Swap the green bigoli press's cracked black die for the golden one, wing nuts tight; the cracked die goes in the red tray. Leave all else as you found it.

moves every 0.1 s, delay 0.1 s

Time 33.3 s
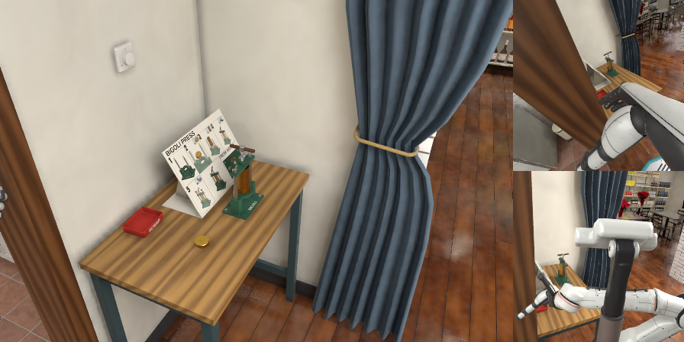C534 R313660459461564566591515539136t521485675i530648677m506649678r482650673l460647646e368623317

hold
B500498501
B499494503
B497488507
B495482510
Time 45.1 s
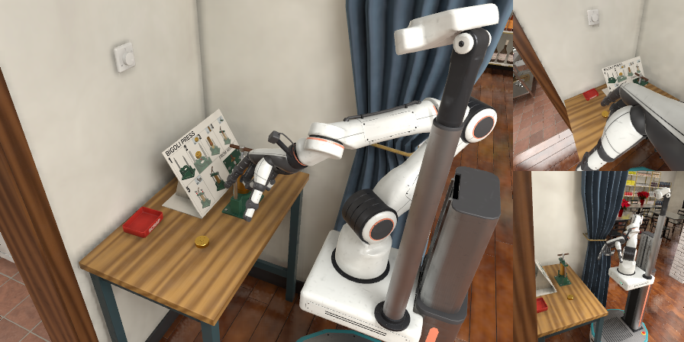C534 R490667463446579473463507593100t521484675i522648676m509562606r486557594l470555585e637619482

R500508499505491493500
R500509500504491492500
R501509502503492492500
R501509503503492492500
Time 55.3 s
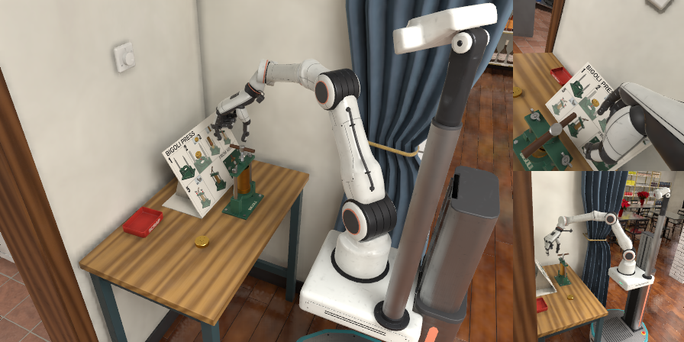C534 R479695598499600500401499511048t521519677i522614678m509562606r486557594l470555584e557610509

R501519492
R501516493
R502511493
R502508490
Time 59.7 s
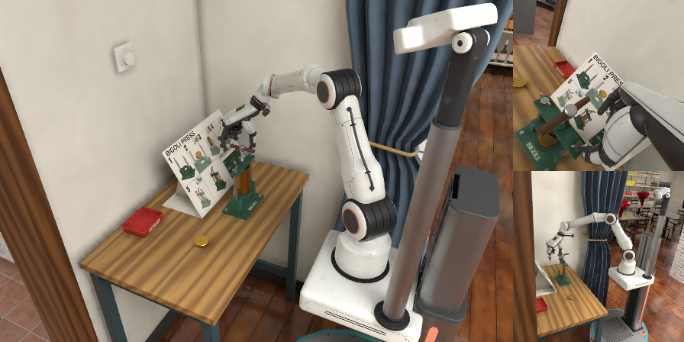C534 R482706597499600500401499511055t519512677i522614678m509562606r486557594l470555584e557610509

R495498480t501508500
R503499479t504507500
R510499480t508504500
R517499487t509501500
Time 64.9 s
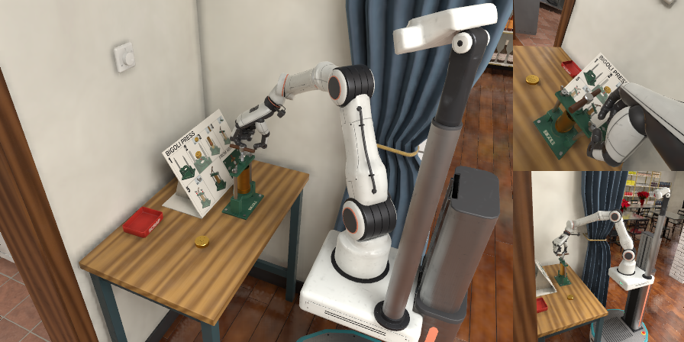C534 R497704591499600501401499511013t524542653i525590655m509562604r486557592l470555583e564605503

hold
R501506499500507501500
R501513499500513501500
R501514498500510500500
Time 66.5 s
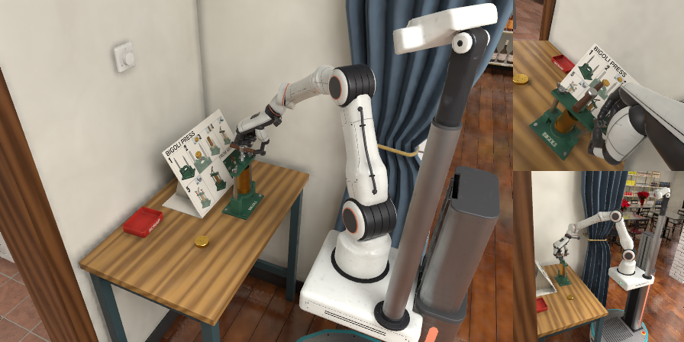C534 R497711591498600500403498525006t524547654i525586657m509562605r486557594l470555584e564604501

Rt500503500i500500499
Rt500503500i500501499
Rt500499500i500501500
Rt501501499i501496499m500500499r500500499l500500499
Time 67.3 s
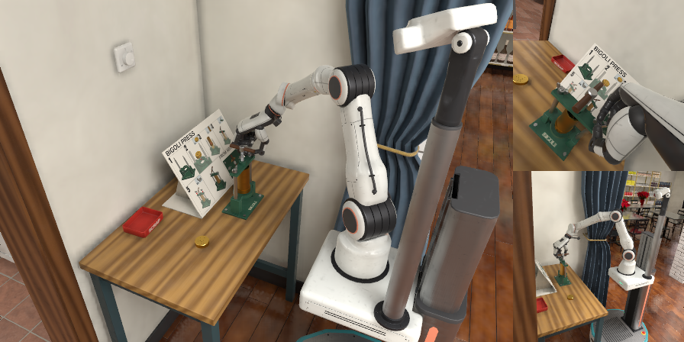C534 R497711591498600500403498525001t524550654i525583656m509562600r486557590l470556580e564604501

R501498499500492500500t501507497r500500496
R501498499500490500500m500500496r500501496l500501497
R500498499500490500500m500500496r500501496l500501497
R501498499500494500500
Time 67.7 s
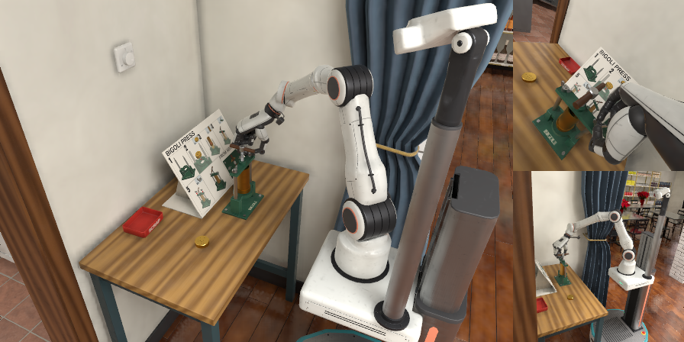C534 R497711591499600501401499512001t524550654i525583656m509562595r486557584l470557576e563606505

R501496499m500500496r499501496l500501497
R501494499
R501492499m500501497r499502498l500501498
R501491499
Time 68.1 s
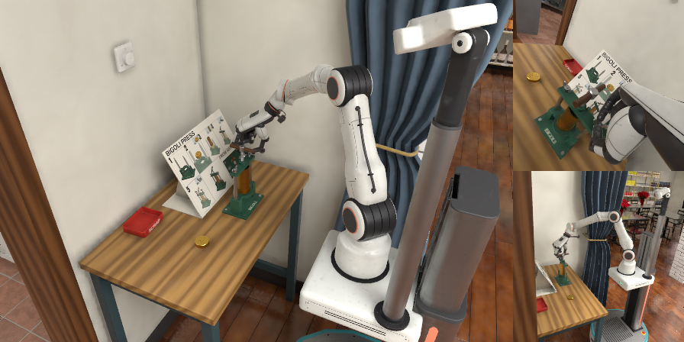C534 R497709591499600501401499510001t524550654i525583656m509562591r486558581l469559573e564606504

R500489499m500502498r500502499l500501499
R500488499
R500488499
R500491499
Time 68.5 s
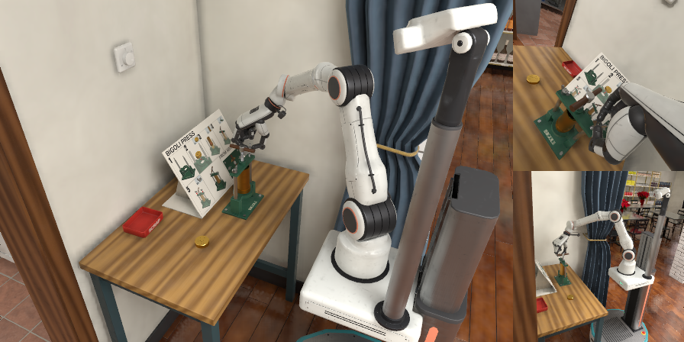C534 R497704591499600501401499510002t524550654i525583656m509564589r486560580l469560572e564605503

hold
hold
hold
R503486497
R509474494
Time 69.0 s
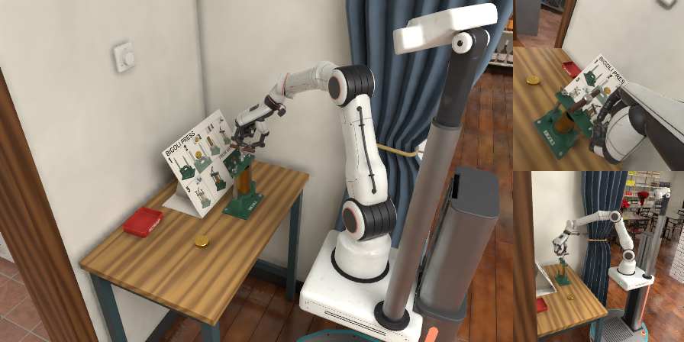C534 R497703591499600500401499510002t524550654i525583656m509564589r486560580l469560572e564604502

R522472486
R536481478499500500500
R545491474
R546503473499500500500
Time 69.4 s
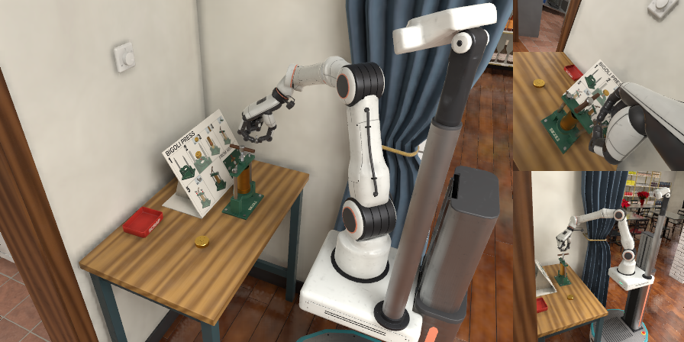C534 R508693585498600501401498510002t524550654i525583656m509564589r486560580l469560572e571599490

R540521475
R532537480
R520550488498500499500
R509556494
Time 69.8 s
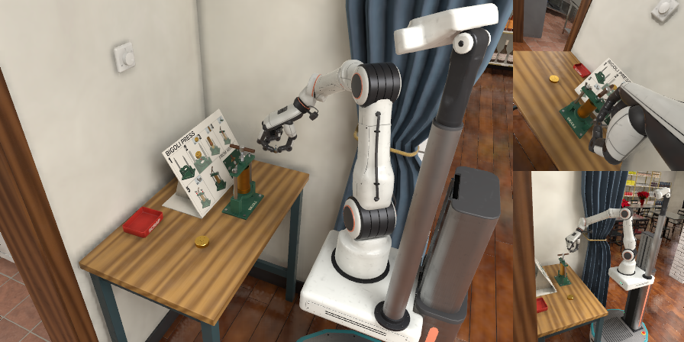C534 R522702576497600501401497510002t524550654i525583656m509564589r486560580l469560572e574597485

R503557497
R501557498
R500556499
R500553499
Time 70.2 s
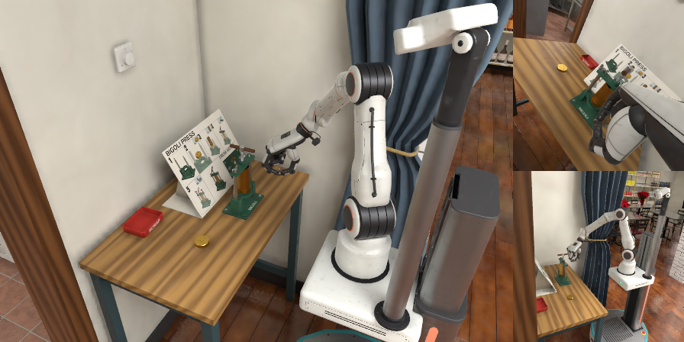C534 R525730574498600499401498510002t524550654i525583656m509564589r486560580l469560572e572603500

R501549498
R501545498
R500537499
R500530499
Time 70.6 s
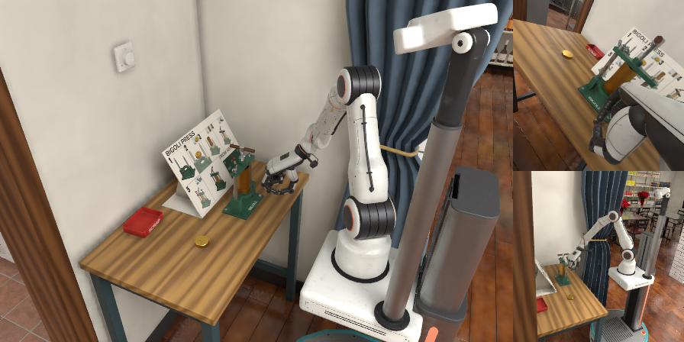C534 R525751574498600498401498510002t524550654i525583656m509564589r486560580l469560572e570610513

R500523499
R500516500
R500510500
R500507499
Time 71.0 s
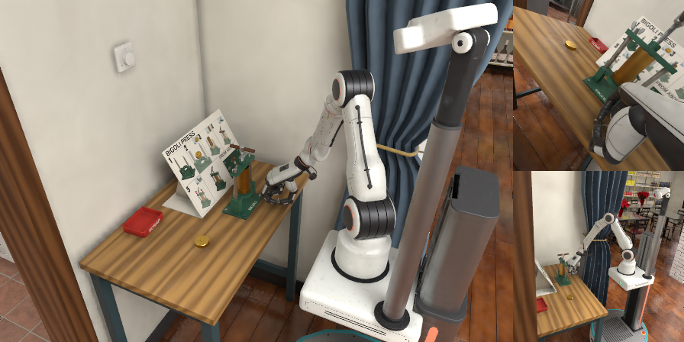C534 R525760574498600499401498510002t524550654i525583656m509564589r486560580l469560572e569614518

hold
hold
hold
R501500499
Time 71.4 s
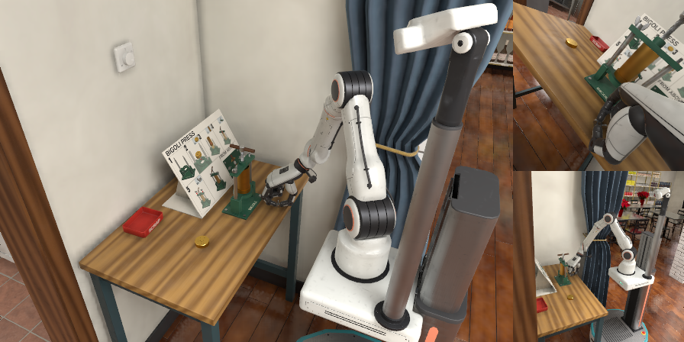C534 R525762574498600499401498510002t524550654i525583656m509564589r486560580l469560572e569614519

R500501499
R500501499
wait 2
Rt501504499i501496498
R500499498t500499500i500499500
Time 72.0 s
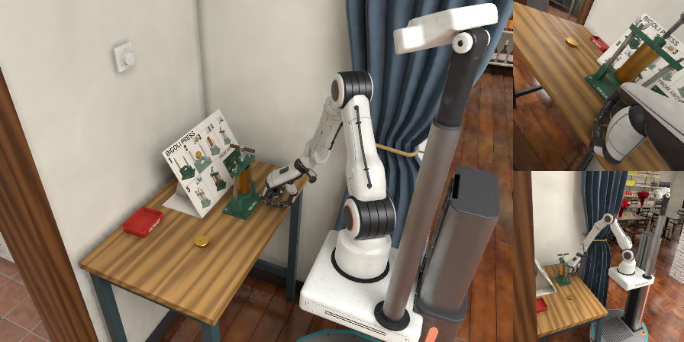C534 R525762574498600500401498510002t524550654i526583656m509564589r486560580l469560572e569614519

Ri500501500
R500498499t500498500i500502500
R500496500t500498500i500503500
R500493500t500497500i499503500
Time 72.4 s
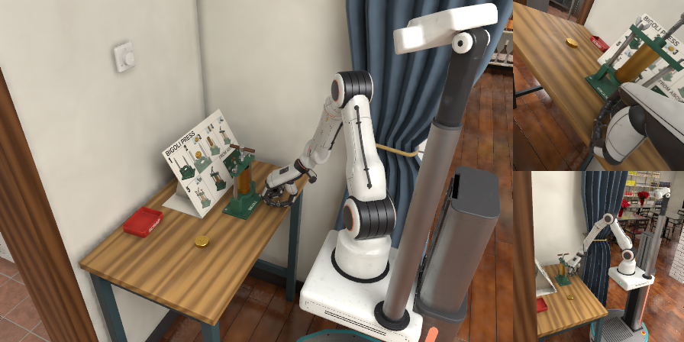C534 R525762574498600500401498510005t524548654i525585656m509564589r486560580l469560572e569614519

R501481499t500493500i499508500m500498506r500500504l501498504
R501468499m500497510r500498505l500498504
R500454500m500497511r500496506l501497508
R499445500t500498501m500500509r500498507l500499505
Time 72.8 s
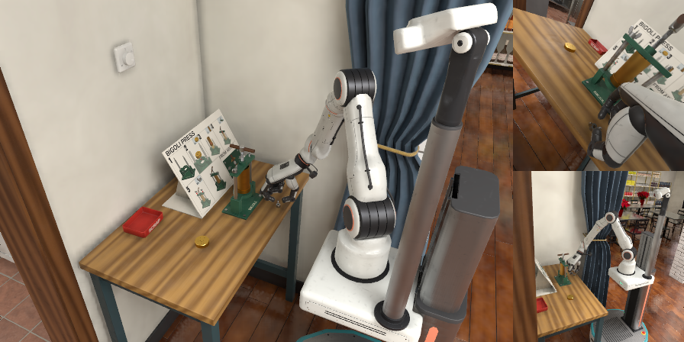C534 R525752574498600500401498511014t524541654i524593656m509561597r486559584l469558576e571608510

R500440499m500501506r500499506l500500504
R500439499m500501504r500501505l501500502
R500439500r500500503l501500502
R500438500r500500503l501500502
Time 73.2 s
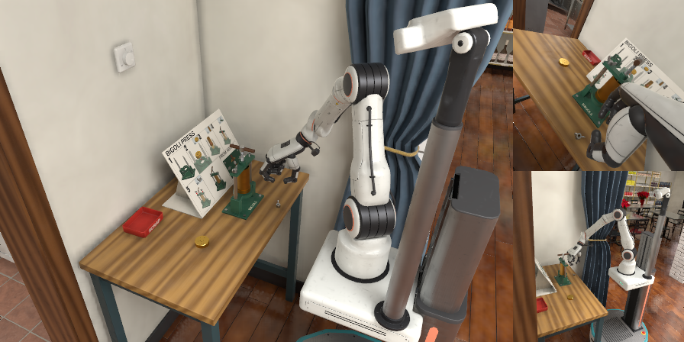C534 R525726574498600501401498511016t524540655i524593656m509562604r486557592l469556582e573600493

R500438500l500500502
R498439500l500499502
R491441499499499500500
R481445496500498500500l501499501
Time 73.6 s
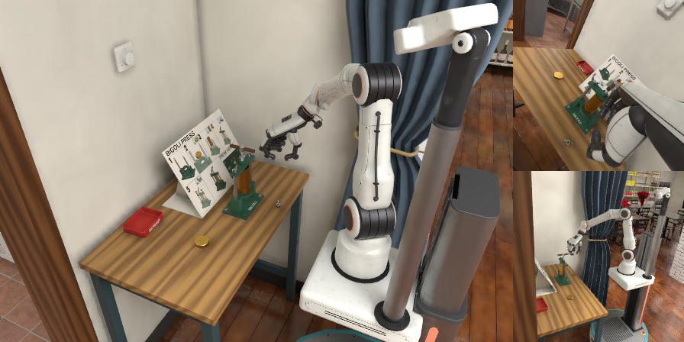C534 R524700574498600501401498511016t524540655i524593656m509562605r486557594l469556584e575596481

R466457493502497499500
R452470491503495499500t500497500i500503500
R443486490503494500500t499492500i499508500
R442498489503494501500t495487510i497513511
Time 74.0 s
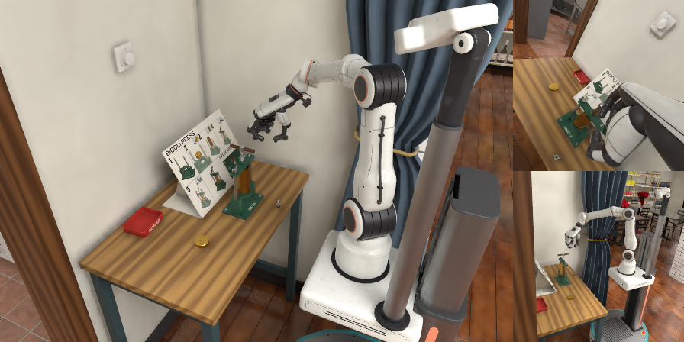C534 R508683571499600504400499505019t524538655i524595656m509562605r486557594l470555585e573596479

R441504488504494501500t496487517i497516521
R442505488505494501500t499488518i499509517
R443506489505494502500t503493511
R447508490504495502500t501497504i500502502
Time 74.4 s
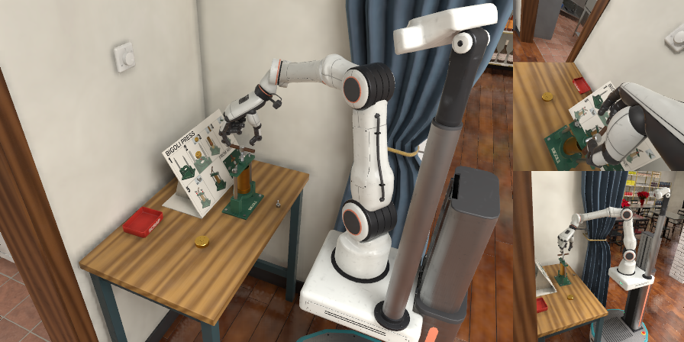C534 R482685567499600510400500496044t521521674i522612677m509562605r486557594l470555585e566598483

R459515492503496502500t501500501
R471523493503497502500t502498501
R485526496t500498500
R495522498501499502500t499498500
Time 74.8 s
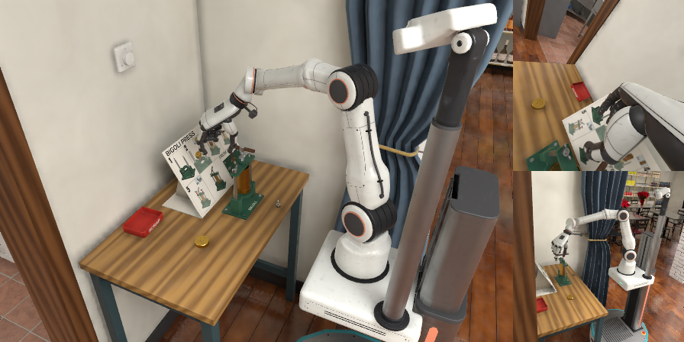C534 R466692565499599513400500490047t523519677i521615678m509562605r486557594l470555585e559600488

R500513500
hold
hold
hold
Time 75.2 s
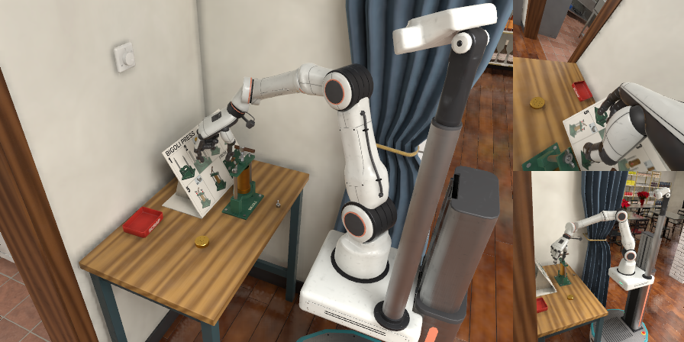C534 R465697565497599514401499490048t522518676i521615678m509562605r486557594l470555585e559600488

hold
hold
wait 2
R502506500
R502513499
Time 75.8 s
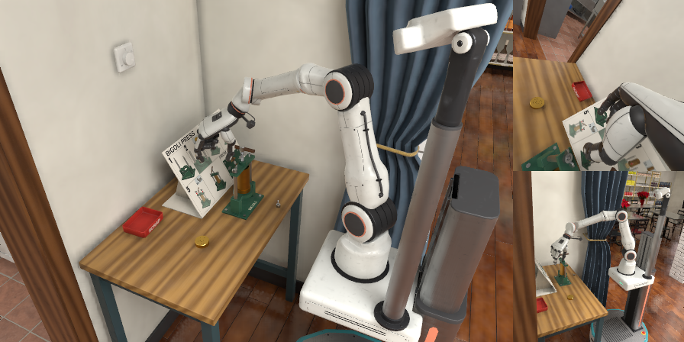C534 R465697565497599514401498490048t522518676i521615678m509562605r486557594l470555585e559600488

R502516497
R502516495
R502512493
R502508491
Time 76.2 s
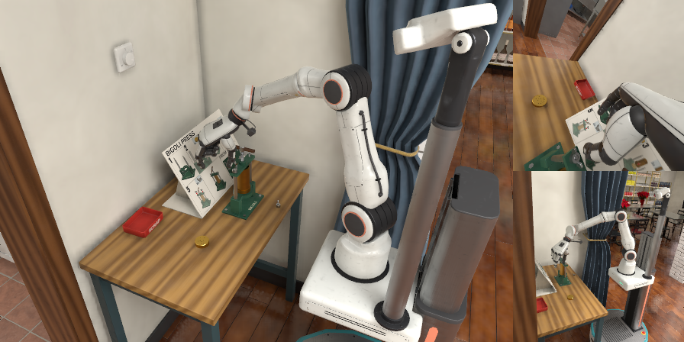C534 R465705563497599514401499490048t522518676i521615678m509562605r486557594l470555585e558601489

R503503490
R505501489
R508499490
R510499490
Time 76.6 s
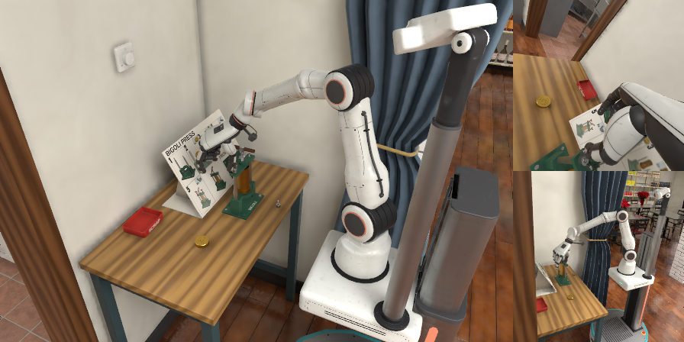C534 R467706559497599514401498489047t519520676i521615678m509562605r486557594l470555585e560600487

R513499491499501500500
R515499494t503496501
R517500500t503494501
R517500506t502493501
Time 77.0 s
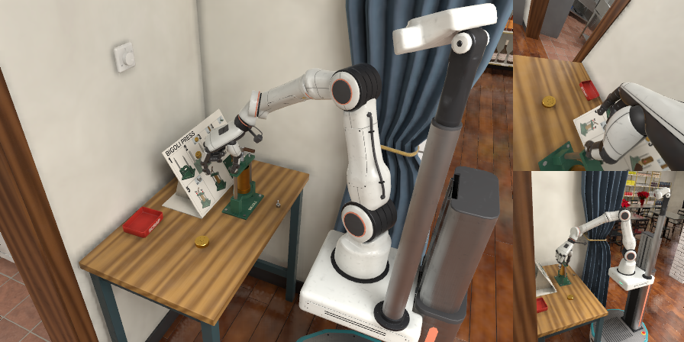C534 R472706557497599514401498490045t523522677i521615678m509562605r486557594l470555585e563598484

R513499513t500493500
R508499517t499494500
R500500518t497495500
R494500517t496497500
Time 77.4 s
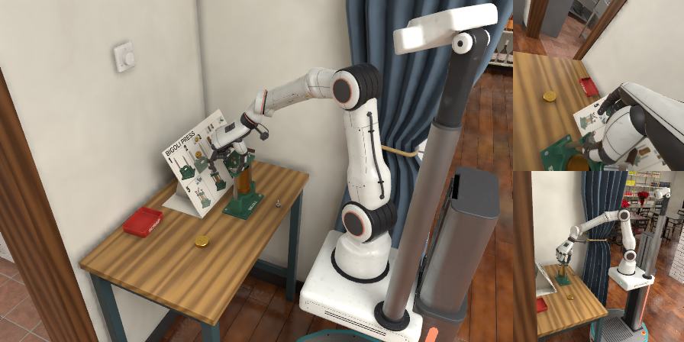C534 R475706563497599513400498490052t525515677i521615678m509562605r486557594l470555585e562599487

R488500512
R484499505t496502499
R485499499t496504499
R488499495t496506500
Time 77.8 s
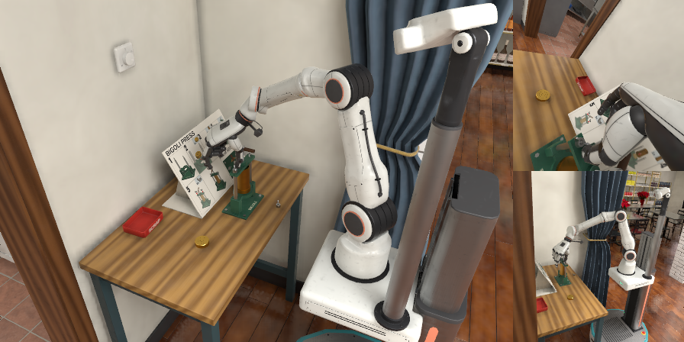C534 R470706566498599513400499490055t521512676i521615678m509562605r486557594l470555585e559601491

R494498495t498507500
R498499497t500508500
hold
Rt502507500
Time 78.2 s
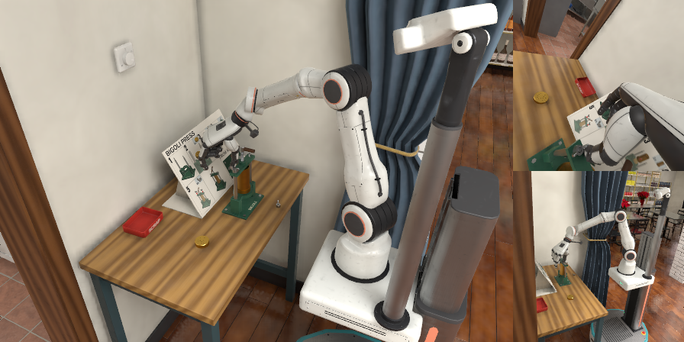C534 R468706565497599514401499490051t518516676i521615678m509562605r486557594l470555585e558601490

Rt503506500
hold
R500499498t503504500
R496499493t503504500
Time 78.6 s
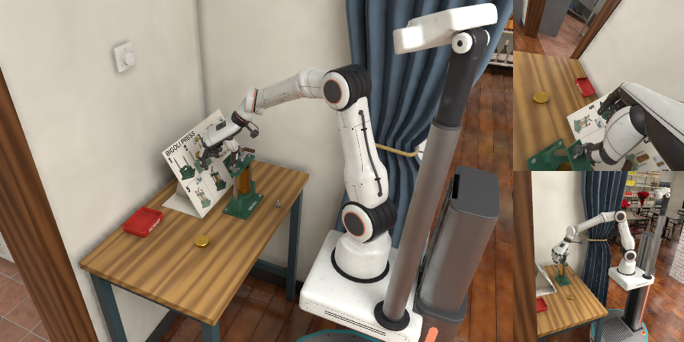C534 R468706565497599514401498490048t519519676i521615678m509562605r486557594l470555585e558601491

R493499486t503503500
R497499481t504503500
R505499479
R514499484
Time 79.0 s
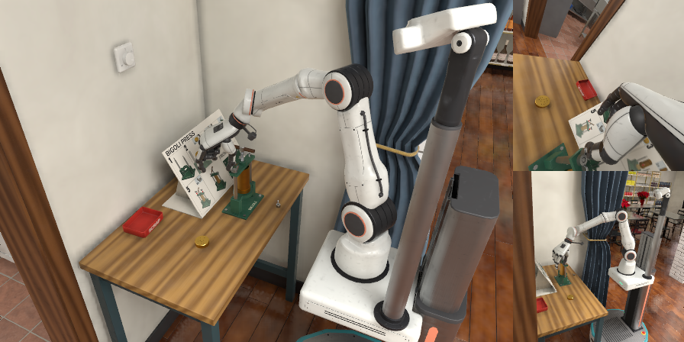C534 R466706560497599514401499490045t520522676i521615678m509562605r486557594l470555585e559600488

R519499490t504498501
R521500500t503496501
R519500508t502494501
R513500515t500493500
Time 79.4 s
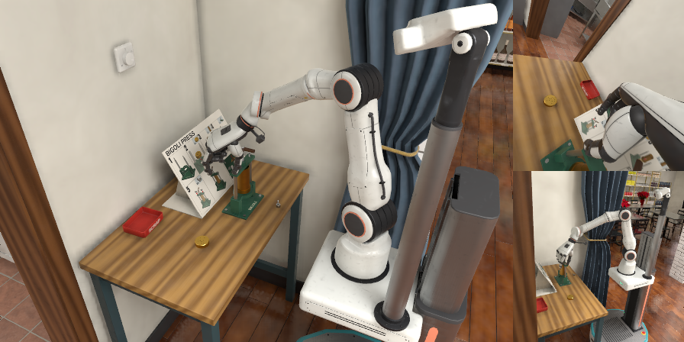C534 R474706558497599514401498490044t525523677i521615678m509562605r486557594l470555585e563598484

R506500519t498493500
R497500519t496494500
R490500516t494495500
R484499509
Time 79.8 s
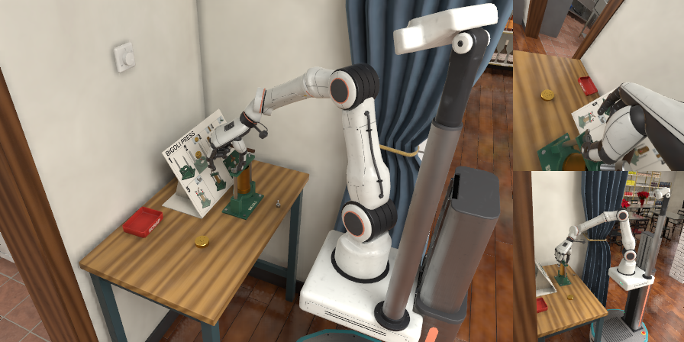C534 R474706565497599513400498490052t525514677i521615678m509562605r486557594l470555585e561600489

R481499502t494501499
R483499493t495504499
R486499486t497506499
R494498481t500508500
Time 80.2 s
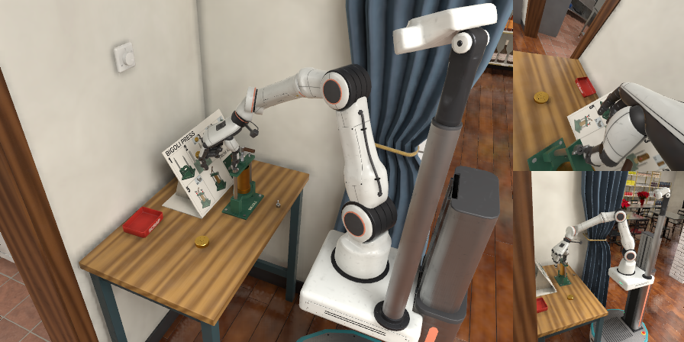C534 R467706565498599513400499490055t518512676i521615678m509562605r486557594l470555585e558601491

R502498479t503508500
R510499481t506506500
R516500485t509502501
R520501494t510500501
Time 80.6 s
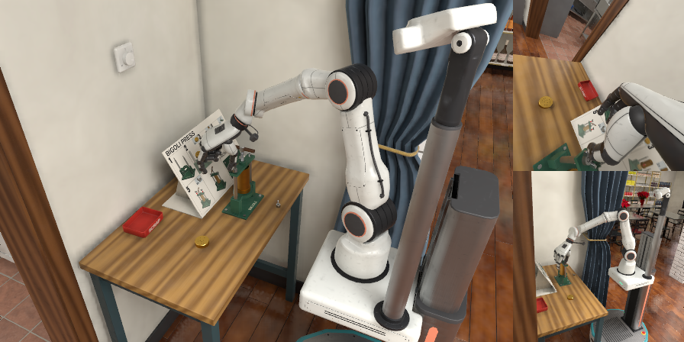C534 R469706557497599514401498490043t517524676i521615678m509562605r486557594l470555585e561599485

R521501503t507496501
R517500512t504494501
R511499518t501493501
R502500519t498493500
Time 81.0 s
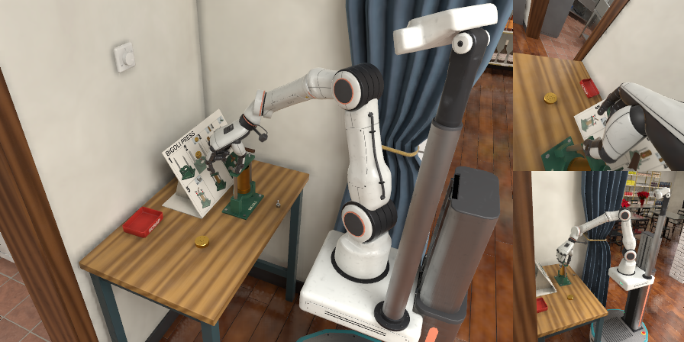C534 R475706560497599514401498490045t527522677i521615678m509562605r486557594l470555585e563598484

R495500518t496495500
R487500513t494497500
R482499507t493500500
R481499497t493502499
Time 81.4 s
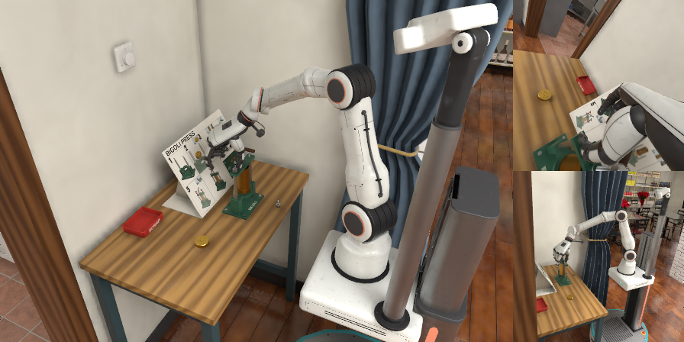C534 R471706567497599513400499490054t524513677i521615678m509562605r486557594l470555585e559601491

R484499489t495505499
R490498484t498507500
R497498480t501508500
R506498480t504507500
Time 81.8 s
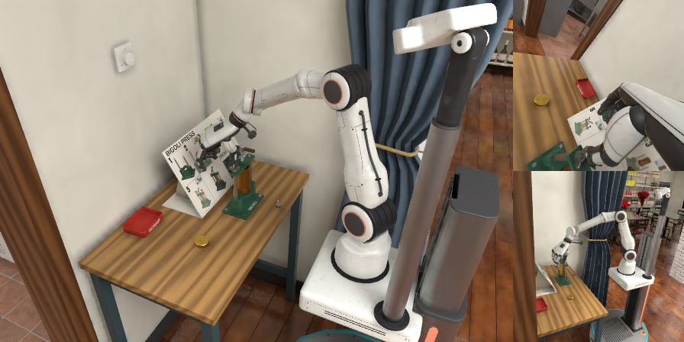C534 R466706562497599514401499490050t514517676i521615678m509562605r486557594l470555585e559600488

R513499482t507505500
R519499489t509501501
R522500497t509497501
R519501507t506494501
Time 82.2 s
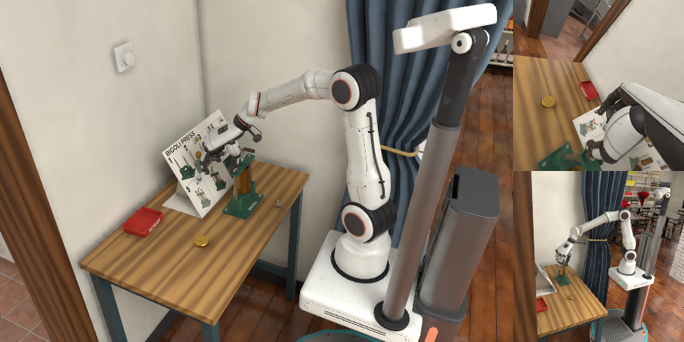C534 R472705557497599514401498490042t522525676i521615678m509562605r486557594l470555585e563598484

R515501515t503493501
R507500519t499493500
R499499520t497493500
R490499516t494495500
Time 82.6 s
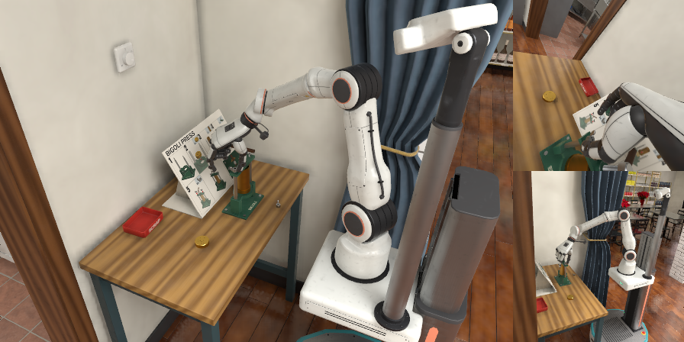C534 R475706564497599513400498490049t528517677i521615678m509562605r486557594l470555585e562599487

R484499510t494498500
R482500502t493501500
R482499494t495504500
R487499486t496506500
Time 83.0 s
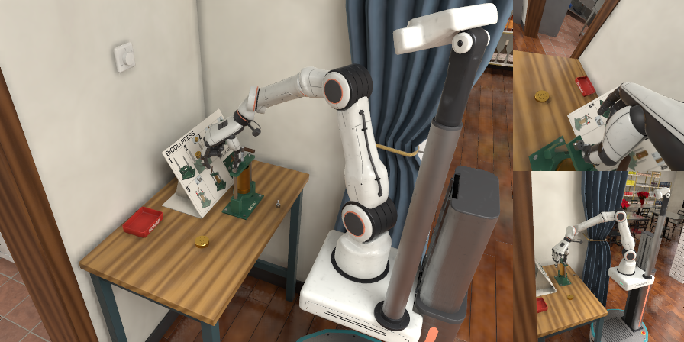C534 R468706566498599513400499490055t520512677i521615678m509562605r486557594l470555585e558601491

R493498481t499507500
R500498482t502507500
R506499484t506506500
R508500488t509503500
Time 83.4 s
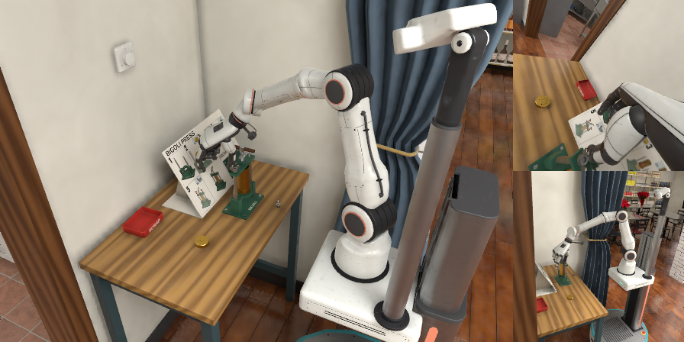C534 R467705560497599514401499489046t514520676i521615678m509562605r486557594l470555585e560600487

R507500492t510501500
R502495497t504498500
R497490500t500499500i500498499
R495485501t499504493i500492488
